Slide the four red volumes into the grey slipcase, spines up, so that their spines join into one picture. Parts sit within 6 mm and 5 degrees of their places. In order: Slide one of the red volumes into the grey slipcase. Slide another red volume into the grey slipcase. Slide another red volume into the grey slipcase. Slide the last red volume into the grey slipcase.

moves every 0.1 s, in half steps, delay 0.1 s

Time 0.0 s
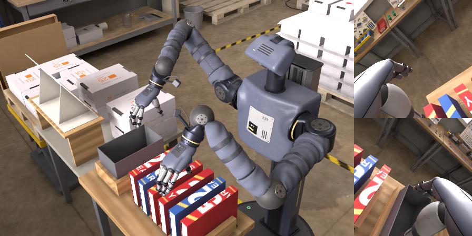C535 R460711554500600500421500439096t515488623i521606624m504606625r487607622l472604602e499657648 L486703461500600500579500561096t515512623i521394624m504394625r487393622l472396602e558710449

hold
R500496500 L500496500
R500488500e500488500 L500488500e500488500
R500478500e500476500 L500478500e500478500
R502468501e500466500 L502468501e500468500
R502458501e500460500 L502460501e500460500
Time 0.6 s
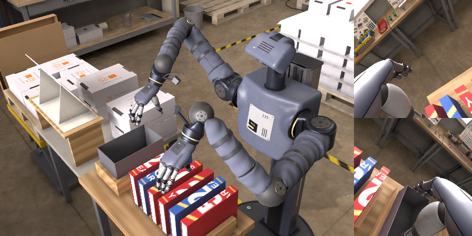C535 R459707554500600500421500439096t515488623i521606624m504606625r487607622l472604602e499654648 L486700461500600500579500561096t515512623i521394624m504394625r487393622l472396602e558707449

R500448500e500456500 L500450500e499452502
R500446500e503454499 L500444500e497448501
R500452500e503456499 L500450500e499452502
R500458500e500460500 L500458500e500458500
R500462500e498462499 L500462500e500462500
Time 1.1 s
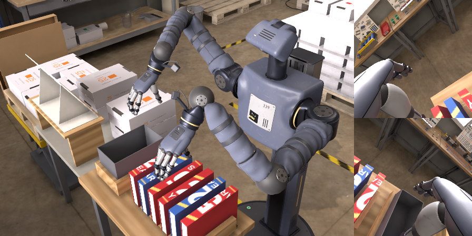C535 R460694554500600500421500439096t515488623i521606624m504606625r487607622l472604602e499642648 L486687461500600500579500561096t515512623i521394624m504394625r487393622l472396602e558694449

R500462500e500460500 L501460498e500462500
R500462500e500460500 L500462500e501462498
R502458501e500460500 L502460501e500460500
R502458501e500460500 L502458501e500458500
R501460498e500460500 L500460500e500460500
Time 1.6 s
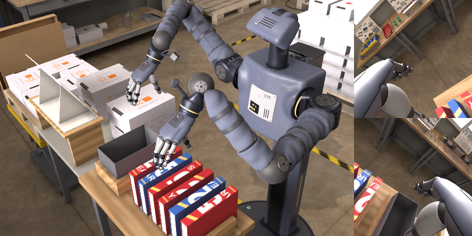C535 R460683555500600500421500439096t515488623i521606624m504606625r487607622l472604602e499631648 L486676461500600500579500561096t515512623i521394624m504394625r487393622l472396602e558683449

R501462498e498460499 L500462500e500462500
R500460500e500458500 L501460498e500460500
R500458500e500458500 L500458500e500458500
R500458500e500460500 L500458500e500458500
R500460500e500460500 L500460500e500460500
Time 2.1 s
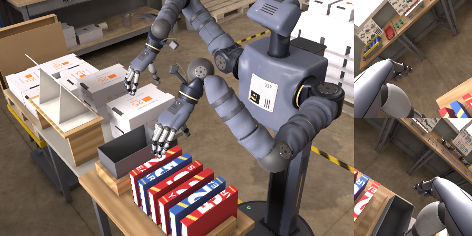C535 R460672554500600500421500439096t515488623i521606624m504606625r487607622l472604602e499620648 L486664461500600500579500561096t515512623i521394624m504394625r487393622l472396602e558672449

R500462500e500460500 L500462500e500462500
R500462500e500460500 L500462500e500462500
R500466500e499462502 L502466501e501464498
R500474500e497464501 L502474501e504470497
R502486501e497478501 L500486500
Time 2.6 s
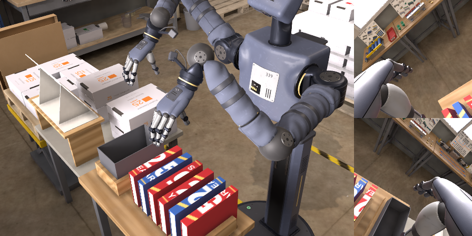C535 R459662554500600500421500439096t515488623i521606624m504606625r487607622l472604602e499609648 L486655461500600500579500561096t515512623i521394624m504394625r487393622l472396602e558662449

hold
hold
hold
hold
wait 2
R500498500i501500500r500494501l500499500
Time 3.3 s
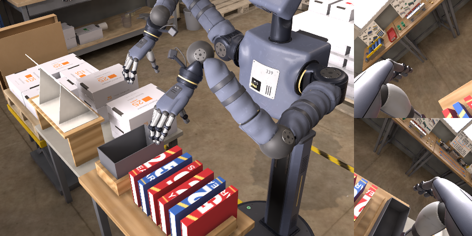C535 R460661554500600500421500439096t515488623i521606624m504606625r487607622l472604602e499607648 L486654461500600500579500561096t515512623i521394624m504394625r487393622l472396602e558660448

Ri502500500m501500500r500467498l502482507
Rm502500500r502438474l505451500
Rr502445453l507438474
Ri501500500r503470452l505457455
Rl503485459
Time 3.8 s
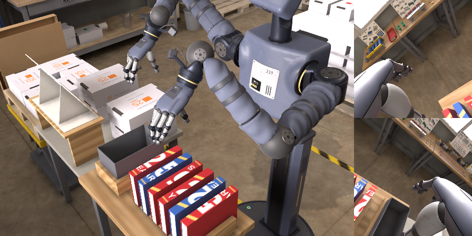C535 R459661554500600500421500439096t515488623i523606624m506606625r490542586l478544591e499607648 L486654461500600500579500561096t515512623i521394624m504394625r487393622l472396602e558660448

Rl500500480
hold
R500498500t500507501i500490501m500493500r500501496l500500498 L507500495
R500496500t500512501i500485501m500488500 L522500482
R502492501t500512501i500487500m500488500 L543500468e541502467
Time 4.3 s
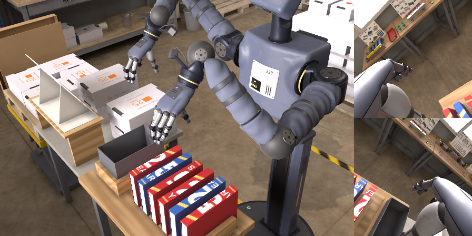C535 R459661555500600500421500439094t515492624i524599625m506602625r490540568l478539560e499607648 L487654460500600500579500561096t515512623i521394624m504394625r487393622l472396602e559660448

R503492499t500513500i500489500m500488500 L564498452e572488446
R504492497t500512500i500488500m500488500 L579498441e598474435
R504492497t500513500i500488500m500488500 L584500435e609472438
R501490498t500512500i500489500m501488500 L582500434e616472451
R499492502t500510500i500495500m501493500 L582500436e621468460
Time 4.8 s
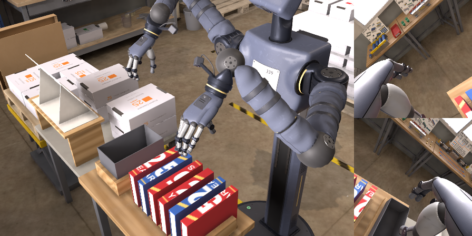C535 R460659554500600500421500439054t515512624i524579625m506582625r490540566l478539560e499606648 L506654446500600500579500561096t515512623i521394624m504394625r487393622l472396602e579656435

R499494502t500503500i500497500m500495500 L582500438e620470471
R500492500t500502500m500496500 L582498438e610486481
R502494501t500504499i500496499m500496499l501500499 L581500438e597502490
R502494501t500501500i500499500m500498500l501500500 L580500435
R500490500t500506499i500497499m500497499r500500499l501500499 L577494436
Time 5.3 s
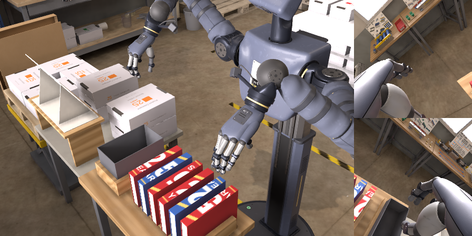C535 R460657554500600500421500439038t515520624i524573625m506574625r490540566l479539559e500606648 L529654429500600500579500561096t515512623i521394624m504394625r487393622l472396602e610652428

R497492501t500499500i500502500m500501500r501500500l500500501 L575494439
R499494502 L569496447
R500494500i500502501 L554498460
R500494500r499500500 L533500474
Rr499500500l500500499 L513500488
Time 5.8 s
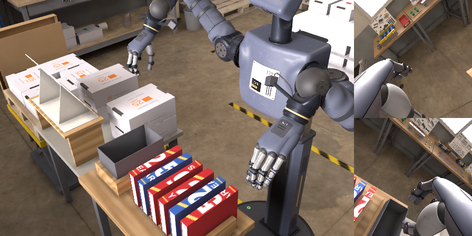C535 R460655554500600500421500439040t515520624i524574625m507574625r491540566l479539560e500606648 L547653415500600500579500561096t515512623i521394624m504394625r487393622l472396602e628654430

hold
hold
R500500500 L500500500
R500500500
R498500504
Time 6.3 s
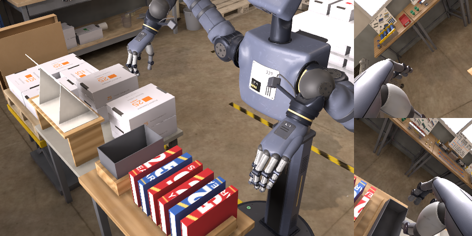C535 R459655554500600500421500439040t515519624i524574626m507574625r490540566l478539559e500606648 L547653414500600500579500561096t515512623i521394624m504394625r487393622l472396602e630654430

R491504513500498500500
R484508523500496500500e499516520
R478514534500494500500e500524527
R475520541500492500500e499536533
R473528545500490500500e495550536
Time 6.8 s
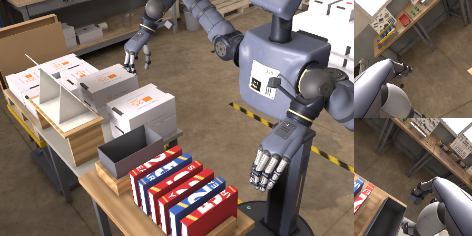C535 R456657560500600500423500436040t515519624i524574626m507574625r490540566l478539559e500610652 L547653414500600500579500561096t515512623i521394624m504394625r487393622l472396602e630654430

R472536546500486500500e494560539
R473548545501482498500e492570538
R474558538499478497500e487580534
R478570529498474499500e484590528
R486578515496470498500e479598519
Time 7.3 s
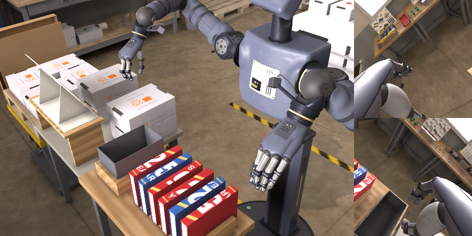C535 R448670571502600499434500424040t515519624i524574626m507574625r490540566l478539559e497628662 L547653414500600500579500561096t515512623i521394624m504394625r487393622l472396602e630653430

R493586496495466497500e474604507
R498590477491466496500e468606493
R505590455490466493500e462606478
R513586435488464492500e456606462
R521582414487464491500e454598445
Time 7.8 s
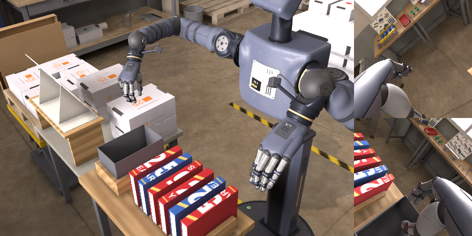C535 R448694565508599493461496408040t515519624i524574626m507574625r490540566l478539559e490656662 L547653414500600500579500561096t515512623i521394624m504394625r487393622l472396602e630654430

R531574397487464491500e452588431
R543566387490464493500e451574419
R554556379491462496500e452562409
R562546377492458498500e454548401
R569538380495458502500e458534396
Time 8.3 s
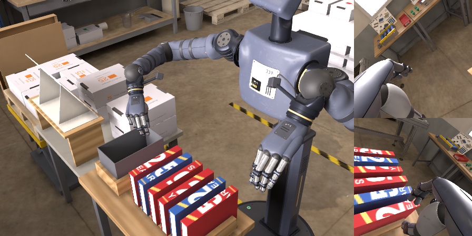C535 R460712536519597488496488401040t515519624i524574626m507574625r490540566l478539559e477679642 L547653414500600500579500561096t515512623i521394624m504394625r487393622l472396602e630654430

R574532387497458505500e464522394
R576526397500458509500e467508396
R575520408501460512500e474498400
R571518421500462513500e480490407
R565516434502466514500e486484417
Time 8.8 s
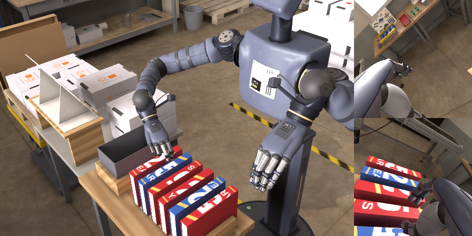C535 R480720507515599495536489407040t515519624i524574626m507574625r490540566l478539559e467684613 L547653414500600500579500561096t515512623i521394624m504394625r487393622l472396602e630653430

R558514446502470514500e491484424
R548510457502474514500e495482435
R539510468503478513500e496482446
R529508474502482510500e499484457
R520506483501486507500e499488470
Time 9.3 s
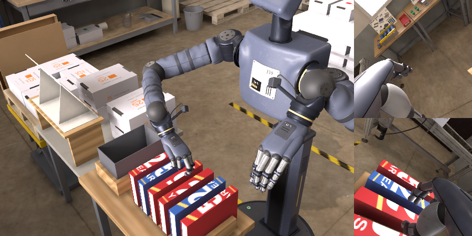C535 R493724495503600500560498420040t515519624i524574626m507574625r490540566l478539559e465679593 L547653414500600500579500561096t515512623i521394624m504394625r487393622l472396602e630654430

R513504491499492506500
hold
R500498500500500500500
hold
hold
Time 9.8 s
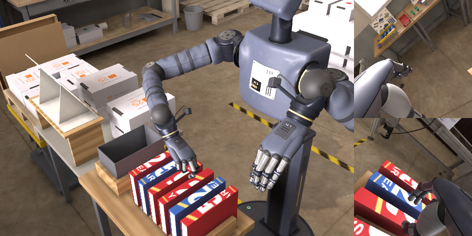C535 R495724493500600500564500423040t515519624i524574626m507574625r490540566l478539559e465678588 L547653414500600500579500561096t515512623i521394624m504394625r487393622l472396602e630654430

R500518500
R498538499
R497552501
R497554501
R499548502
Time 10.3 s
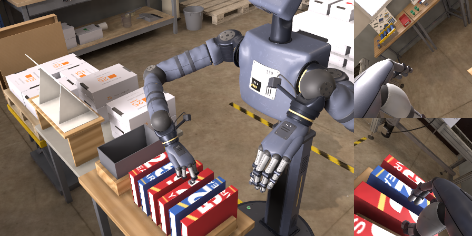C535 R495733493500600500564500423040t515519624i524574626m507574625r490540566l478539559e466681588 L547653414500600500579500561096t515512623i521394624m504394625r487393622l472396602e630654430

R500536500
R502530501
R502526501
R502516501
hold
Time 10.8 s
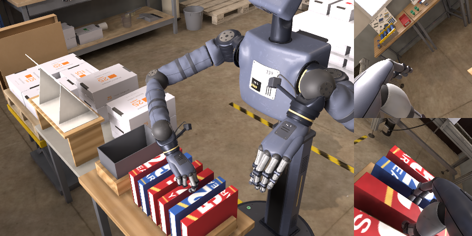C535 R495742493500600500564500423040t515519624i524574626m507574625r490540566l478539559e468686588 L547653414500600500579500561096t515512623i521394624m504394625r487393622l472396602e630654430

Rm500500501
hold
Rt500503501i500495500m500497501
R499506502t500511501i500489500m500490500
R499510502t501510498i500494499m500494498r500500499
R499508502t502522493i499490497m499490496r500500497l501501498
Rt504536485i498484494m499485493e498494499
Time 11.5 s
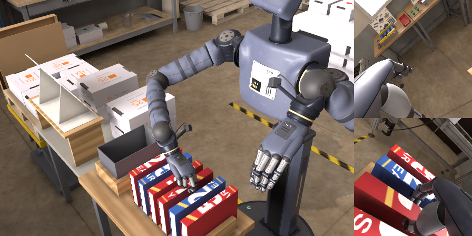C535 R495743493500600500564500423030t515524625i524569626m507569626r490540566l478539559e468687588 L547653414500600500579500561096t515512623i521394624m504394625r487393622l472396602e630654430

Rt504538483i497481493m499482492r500500497l501500497
Rt505538483i497477492m499479491r500500497l501500498
Rl500500498
Rr500500497l500500498
Rt505538483l500500498
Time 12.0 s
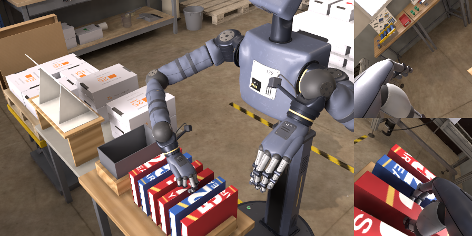C535 R495743493500600500564500423028t515527624i523569625m506569625r490540561l479540556e468686588 L547653414500600500579500561096t515512623i521394624m504394625r487393622l472396602e630654430

R499500502r500501497l500501498
R497486501
R498466499r500501498l500501498
R499432497
R501404498
